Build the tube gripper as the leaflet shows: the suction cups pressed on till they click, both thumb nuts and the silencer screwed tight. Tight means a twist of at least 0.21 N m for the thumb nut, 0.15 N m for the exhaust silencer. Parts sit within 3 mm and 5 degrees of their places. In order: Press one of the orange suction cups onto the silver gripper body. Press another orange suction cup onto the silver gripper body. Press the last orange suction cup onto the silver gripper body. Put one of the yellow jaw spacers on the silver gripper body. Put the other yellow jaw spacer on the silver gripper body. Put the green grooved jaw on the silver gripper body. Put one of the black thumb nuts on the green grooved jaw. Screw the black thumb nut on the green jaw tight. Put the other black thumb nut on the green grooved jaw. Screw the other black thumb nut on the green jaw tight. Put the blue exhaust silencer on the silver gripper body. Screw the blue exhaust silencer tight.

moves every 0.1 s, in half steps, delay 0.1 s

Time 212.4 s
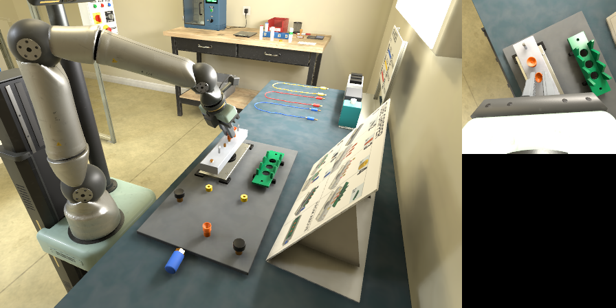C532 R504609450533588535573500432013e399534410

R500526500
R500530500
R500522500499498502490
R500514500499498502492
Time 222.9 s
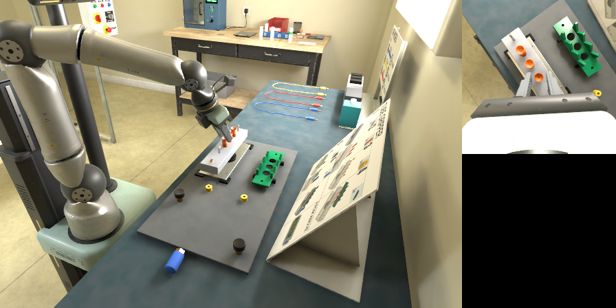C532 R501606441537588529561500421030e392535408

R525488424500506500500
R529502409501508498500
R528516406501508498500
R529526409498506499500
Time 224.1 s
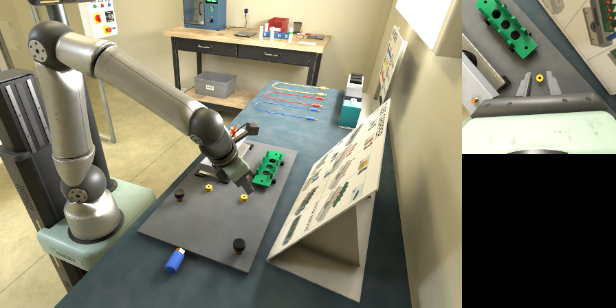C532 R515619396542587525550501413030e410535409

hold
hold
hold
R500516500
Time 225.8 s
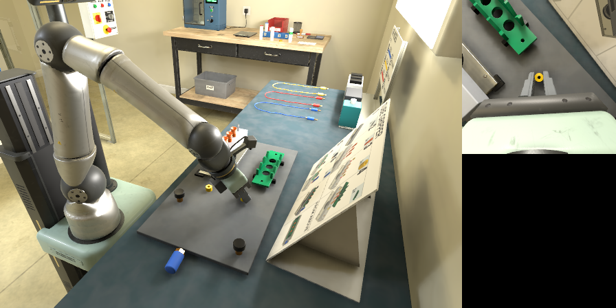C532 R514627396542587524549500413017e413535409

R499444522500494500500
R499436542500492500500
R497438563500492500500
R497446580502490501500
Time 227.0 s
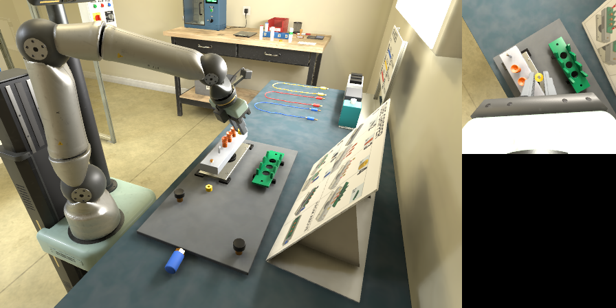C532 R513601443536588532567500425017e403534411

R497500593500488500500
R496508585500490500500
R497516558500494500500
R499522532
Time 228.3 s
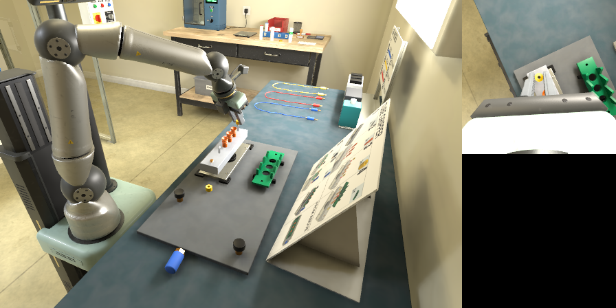C532 R512606468533588535573500432017e410535415

R500526500
R500526500
R500520500
hold
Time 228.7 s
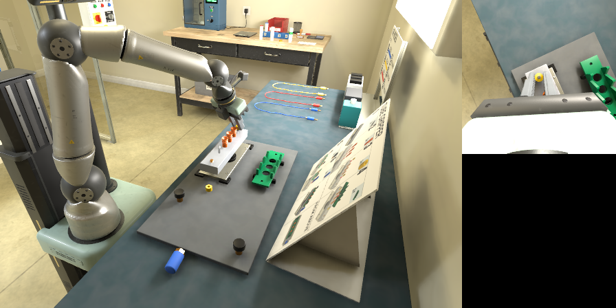C532 R512611468533588535573500432017e411535416

R500502500
hold
hold
R500500500500500500511
hold
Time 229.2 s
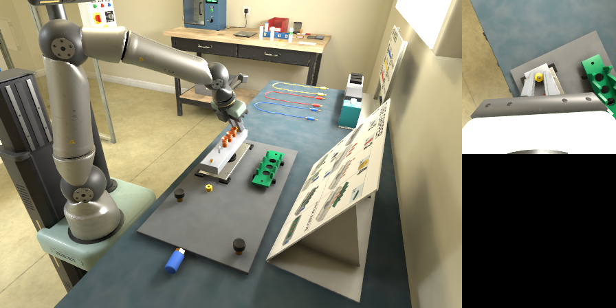C532 R512613468533588535573500432017e411535416

hold
hold
R500490500500500500503
R500470500
R497456490
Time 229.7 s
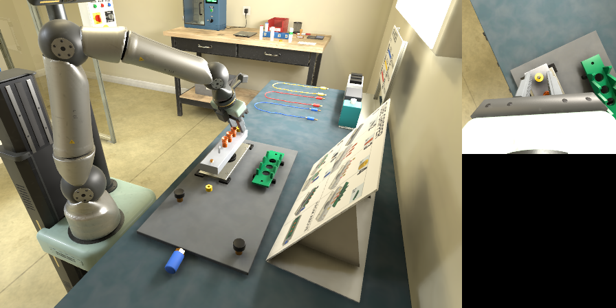C532 R512612468533588535573500432031e411535416

R491452473
R483456450
R474462428
R470472414500502500500e450500467
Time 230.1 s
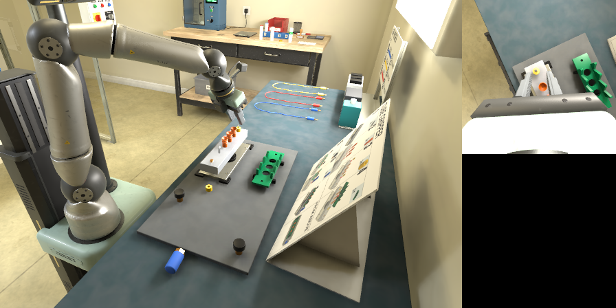C532 R510602461533588535573500432031e405535413

R467480407
R467490407
R467498405499502502500
R466508406
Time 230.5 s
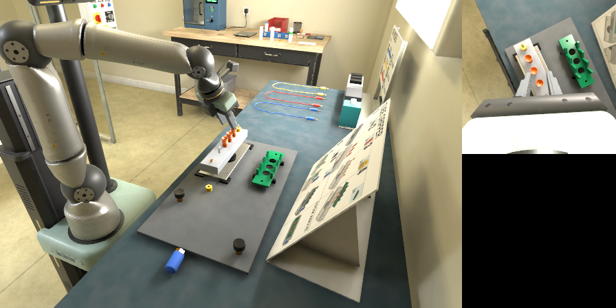C532 R503597441534587535573500431031e394535407

R467516407499502502500
R470526410
R470540414499502502500
R473556427
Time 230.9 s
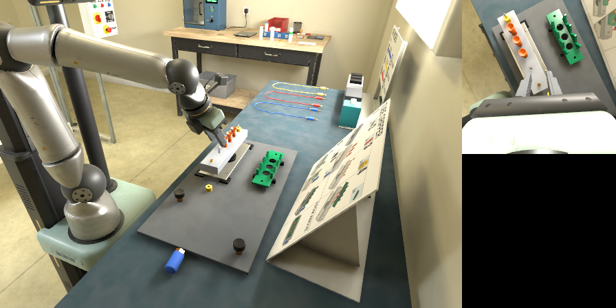C532 R495600420534588534572500430031e386536404

R481572443499502502500
R488572463
R493560482e514498495
R498538493
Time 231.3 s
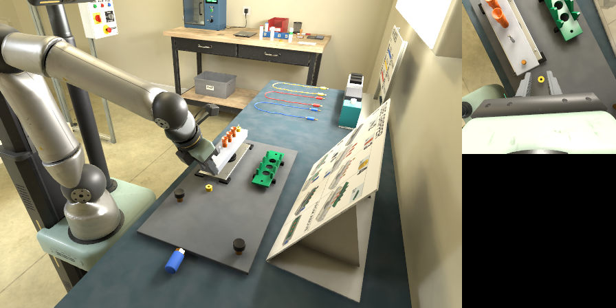C532 R491615407533588534571500429031e386536403

R500516497
R500504500
hold
hold
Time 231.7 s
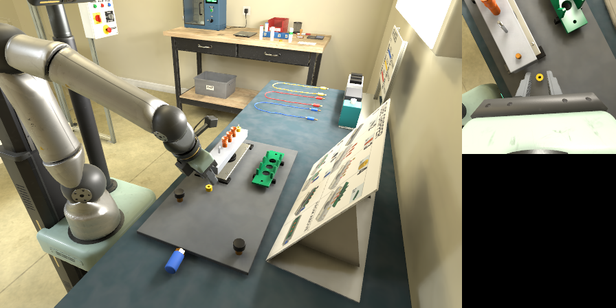C532 R490620407533588534571500429031e388536403

R500516500
R501530498
R501534498
R498530499
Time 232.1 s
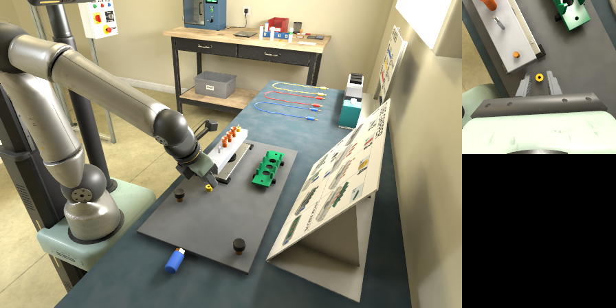C532 R490623407533588533571500429031e389535403

R500518500
hold
hold
R500500500500502500480
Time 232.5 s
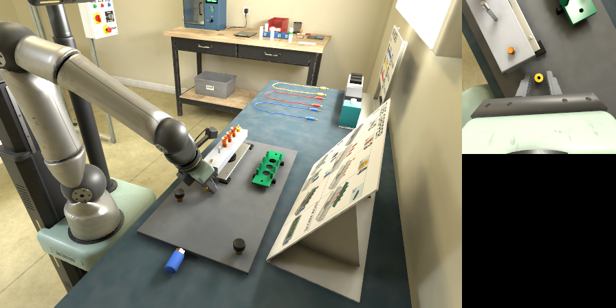C532 R490628407533588534571500429031e392535404

hold
hold
hold
hold
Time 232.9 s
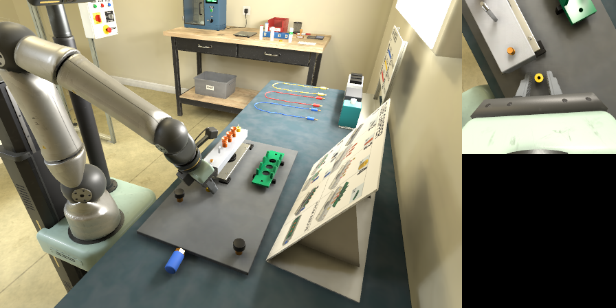C532 R490628407533588533570500429031e391535404

hold
hold
hold
R500496500500500500493
R500476500500500500504
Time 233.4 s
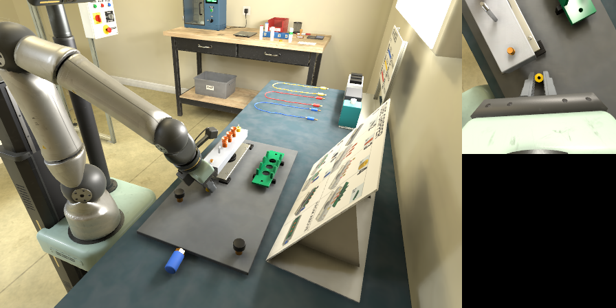C532 R490628407533588533570500429017e391535404

R500452500
R500430503500498500500
R501414508500496500500
R502406514
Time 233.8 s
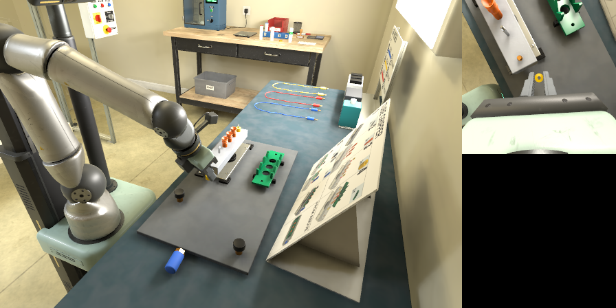C532 R490615407533588533571500429017e387536403

R506408519500498500500e482504494
R509418532e494502495
R512432547500498500500e503498500
R515462559500496500500
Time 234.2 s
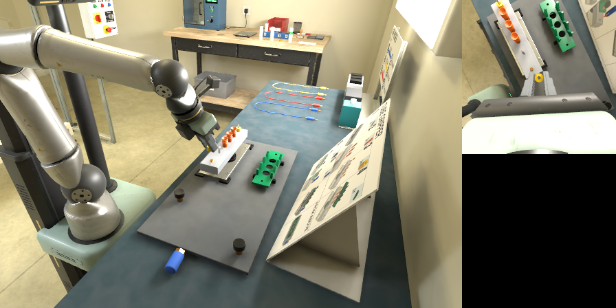C532 R492596413533588533572500430017e383537402

R519496567
R520528570
R516550562500498500500
R509552542
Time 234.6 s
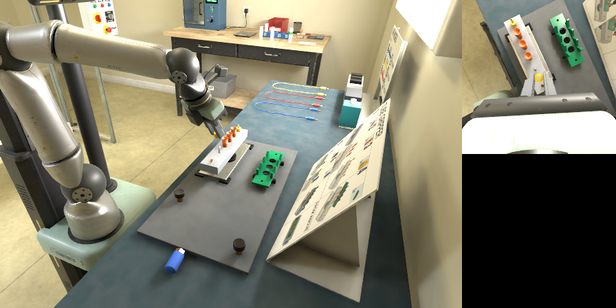C532 R496597428532588534573500432017e386536404

R504544521
R502524507
R502508501
hold
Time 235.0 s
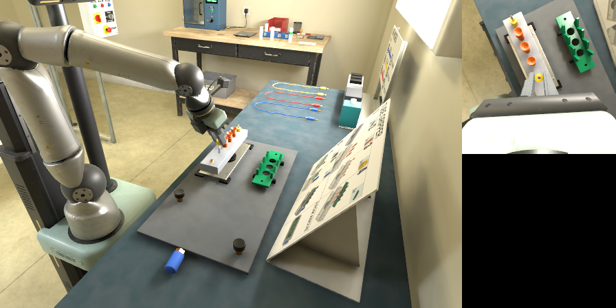C532 R497604432532588534573500432017e389535405

hold
R498502499
R500506500
R500512500
R500516500
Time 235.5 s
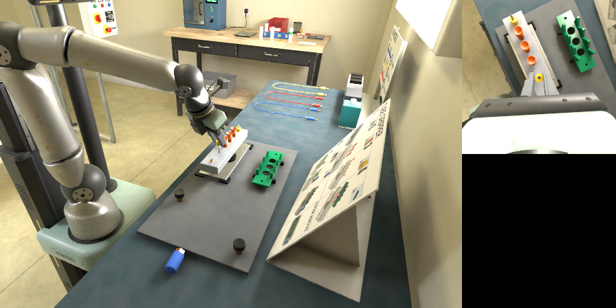C532 R497605432532588534573500432017e389535405

R500520500
R500526500
R500526500
R501520498
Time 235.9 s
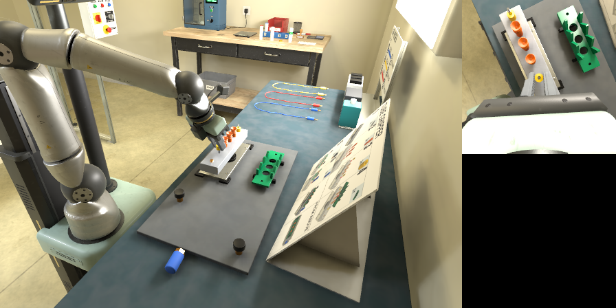C532 R497610432532588534573500432017e391535405

R500512500
hold
R500500500
hold
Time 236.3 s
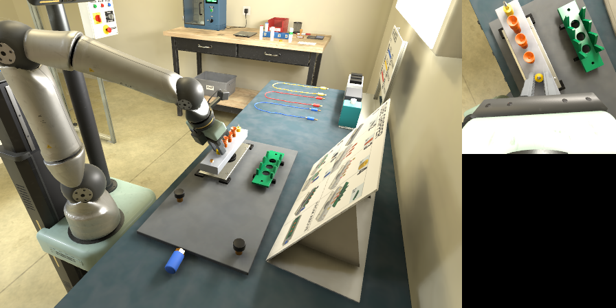C532 R497613432532588534573500432017e391535406

R500500500500500500511
hold
hold
hold
R500496500500500500536
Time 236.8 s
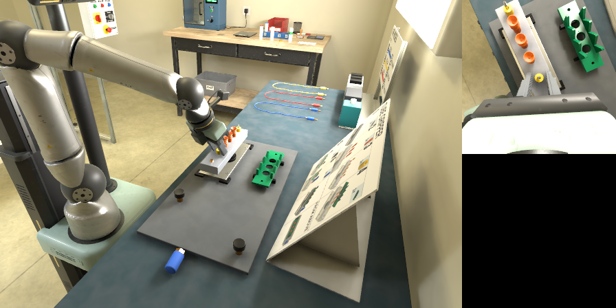C532 R497613432532588534573500432028e391535406

R500480500
R503462500
R518454499500494500500
R538456499503488500500
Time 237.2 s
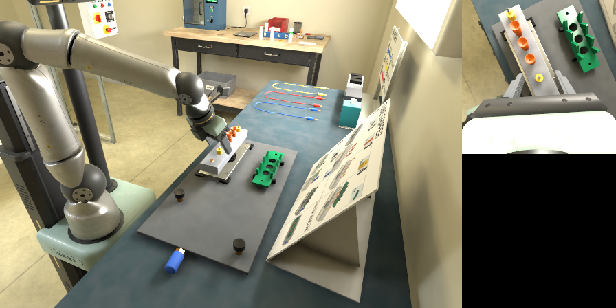C532 R497610432532588534573500432064e390535405

R566472499503482500500
R590486498501478498500
R601504496501476498500
R598518496504476498500
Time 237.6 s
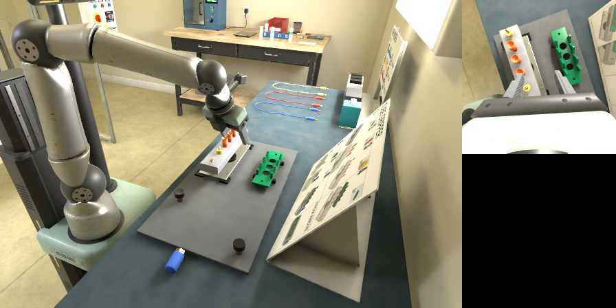C532 R511601431528588539582500442064e405535410

R594532498504476498500
R585542497502478497500
R557544498501486498500
R528540499501492498500e542518511
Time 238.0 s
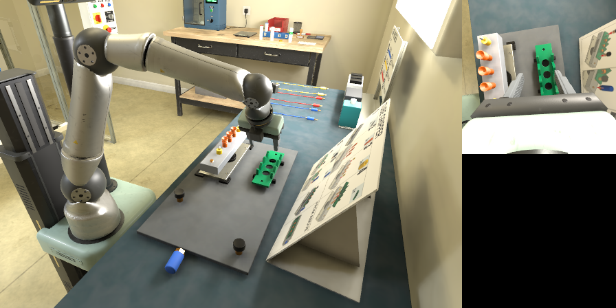C532 R532608431520587545591500458064e431540416

R508522499
hold
R498500499
hold
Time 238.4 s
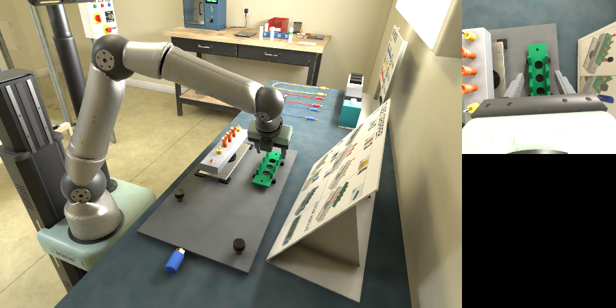C532 R535613430519586547592500462064e437542417

R502502501
R500516500
R498532499
R498538499
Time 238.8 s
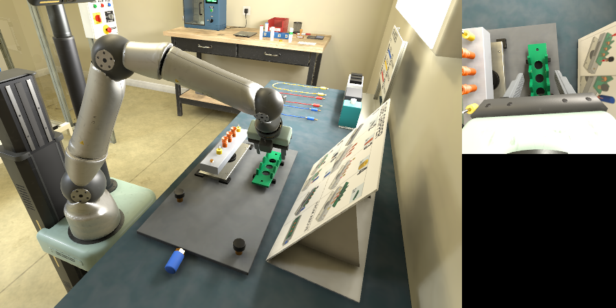C532 R535614430519586547592500462064e437542417

R499540502
R500538500
R500534500
R500518500
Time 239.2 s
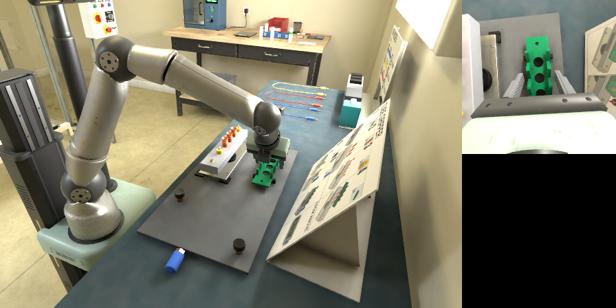C532 R535624430519586547592500462064e439543418

R500506500
hold
R500500500500502500472
hold
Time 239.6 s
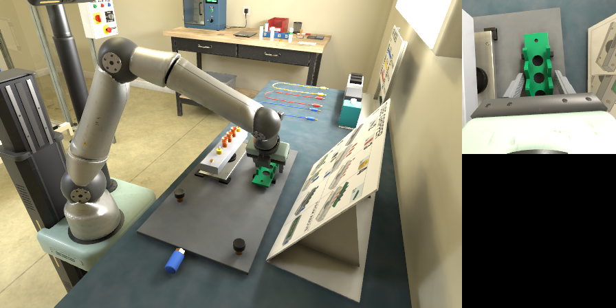C532 R535626430519586547592500461064e440544418

R500498500500500500500
hold
R500490500
R498470499
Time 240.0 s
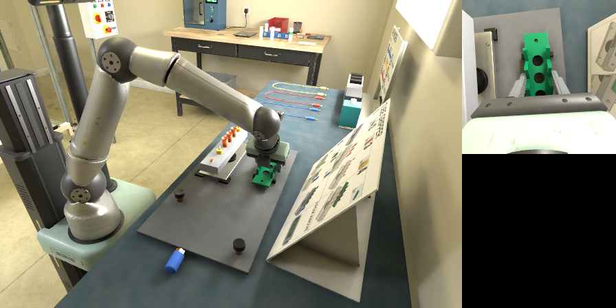C532 R535626430520586546592500461050e440544418

R492448504
R479430514
R461424525
R442430537
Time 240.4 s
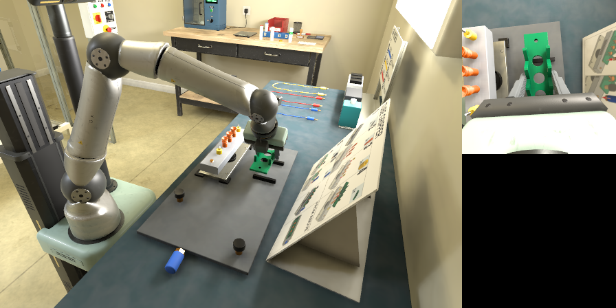C532 R532613432520586546592500461050e435541417

R431444545
R421458551
R419474551
R423490549
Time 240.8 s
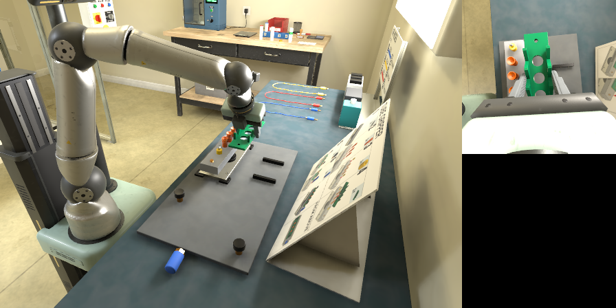C532 R516602443520586546592500461050e417536415

R438506539
R462520524
R484520511
R495510504
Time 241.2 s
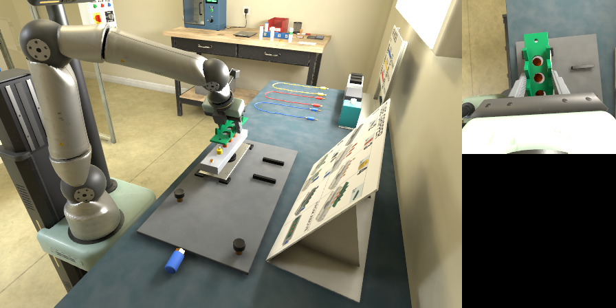C532 R504604450520586546592500461050e405535411

hold
hold
R503504500
R503508500
R500512500
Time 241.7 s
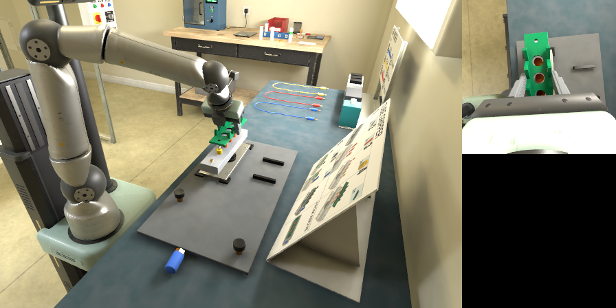C532 R504605450520586546592500461050e405535411

R500514500
R500516500
R500518500
R500516500
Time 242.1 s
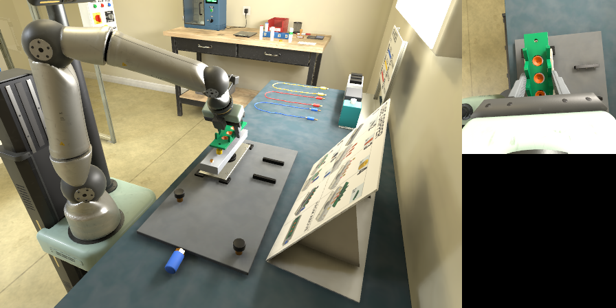C532 R504608450520586546592500461050e406535411

R500512500
R500506500
hold
hold
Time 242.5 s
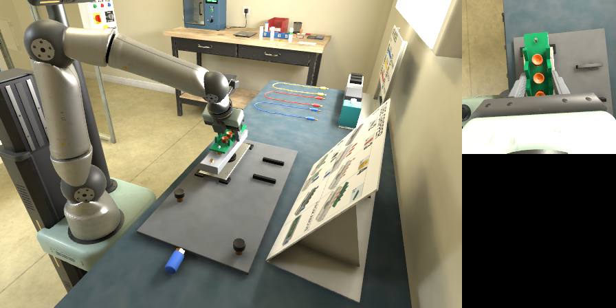C532 R504611450520586546592500461050e407535412

R500500500500498500510
hold
hold
hold
hold
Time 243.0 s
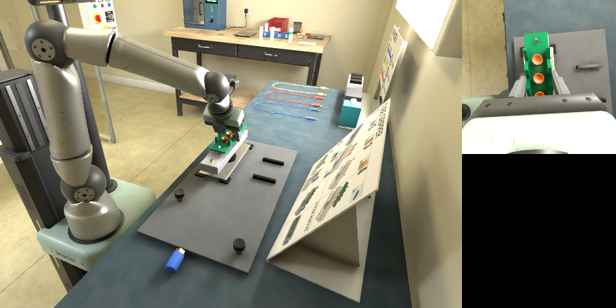C532 R504611450519586547592500462050e407535412

hold
R500498500
R498480499
R498460499500500500482
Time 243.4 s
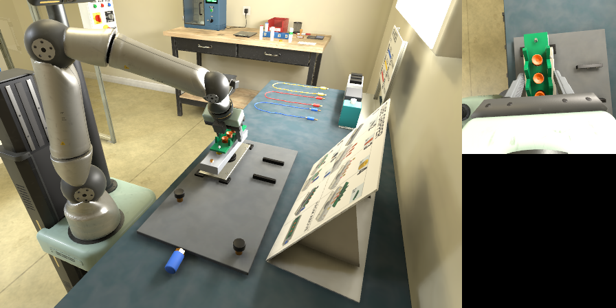C532 R504611450519586547592500462060e407535412

R493454490498494499500
R487460480496488499500
R480470467492478497500
R473476457489470494492
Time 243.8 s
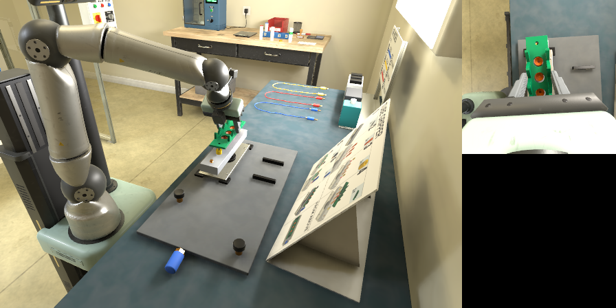C532 R503603449518587546594499466050e404535411

R474486458486466495500
R474494458488466496500
R473496457488466496500
R471498455488466496500
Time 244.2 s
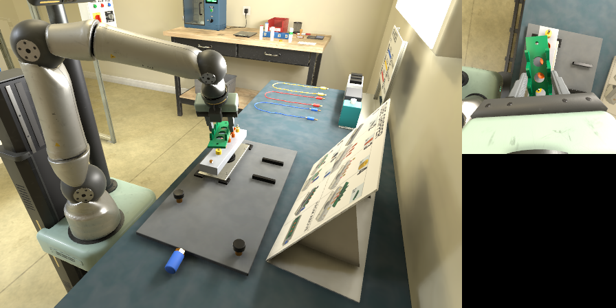C532 R497599439511590542599493490050e401535409

R473500457488466496500
R473502457488468496500
R473504457488468496500
R474504455488466496500
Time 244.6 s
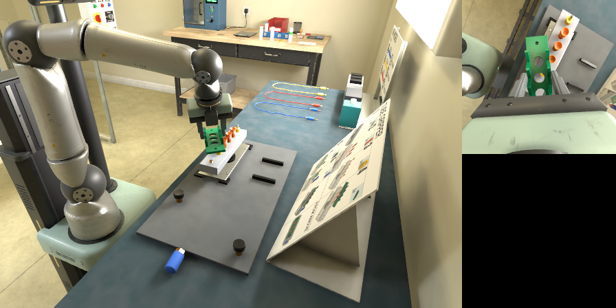C532 R491599429504594535598490517050e398535408

R474506455488466496500e487500488
R473506457486466495500e484502485
R474508458486466495500e483502490
R475510456488468496500e483502490
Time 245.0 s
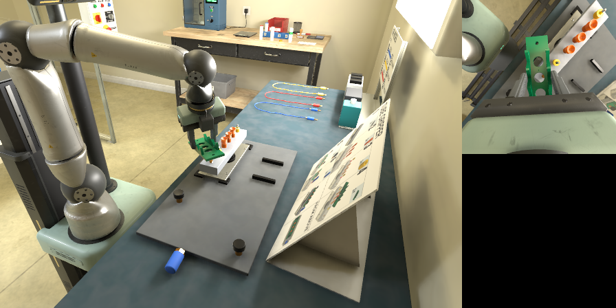C532 R485600419499596526589489543050e395535405

R477512455488468496500
R475512456488466496500
R474514458488466496500
R477516458486468495500
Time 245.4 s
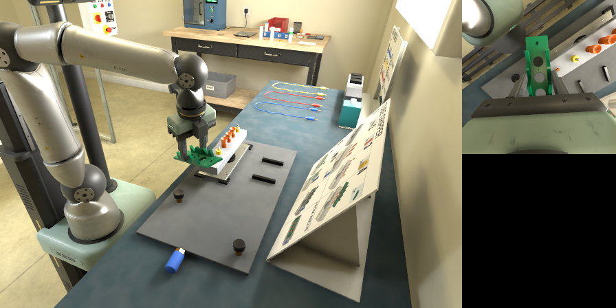C532 R480602410497598518577490563050e391535403

R477520458486468495500
R479522462488466496500
R481526466488466496500
R483532467488470496500
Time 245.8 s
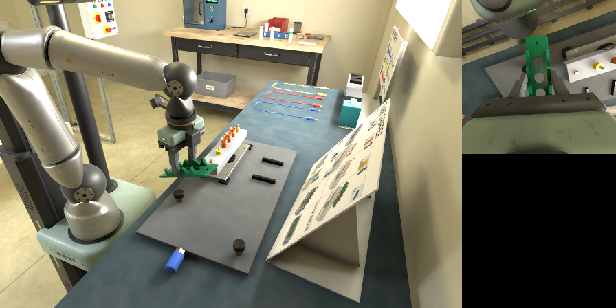C532 R474607400498600507555495583050e386536400

R488538476492478497500
R492538487495486496500
R496524495
hold
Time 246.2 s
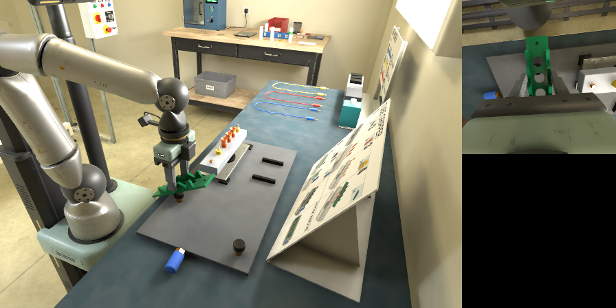C532 R471614395500600501540499592050e383537399

R503504500500500500500
hold
hold
R502494501
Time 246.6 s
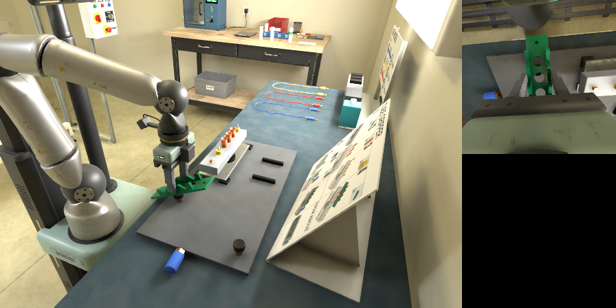C532 R471616394500600500538500592050e383537399

R502480501
R500464500
R502456501500502500500
R506456512503510502500
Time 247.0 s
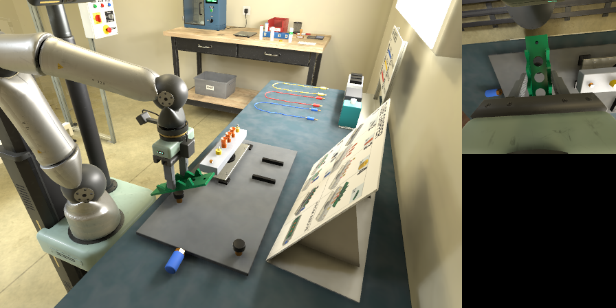C532 R471611394500600500538500592050e382537399

R512458524506518502500
R517468530508524503500
R519476534511532506500
R523482540512534504500
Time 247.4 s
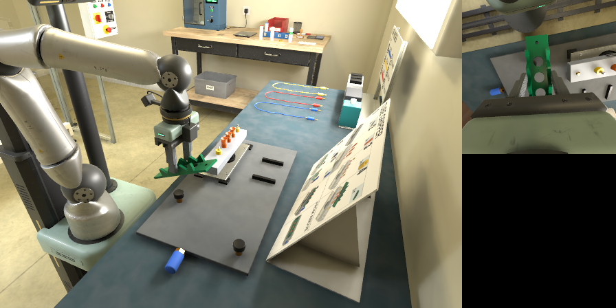C532 R473603399499600504550497587050e384536400

R523484542512534504500
R523486542512532504500
R524488541512532504500
R523490540512534504500
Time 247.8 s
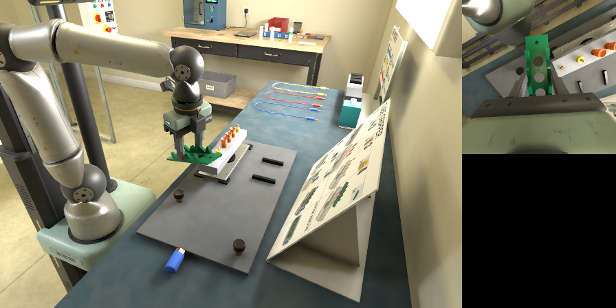C532 R478599408497599513571493570050e390535403

R524492541512534504500
R525492544512534504500
R523492542512532504500
R524494541512532504500
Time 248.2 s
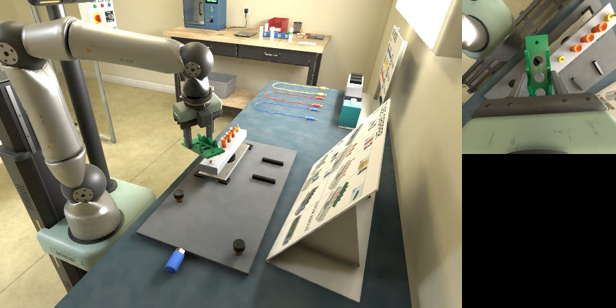C532 R484597417499597523587490548050e394535406

R526494542512534504500
R526496542511534506500
R526498542511534506500
R526498542510534503500
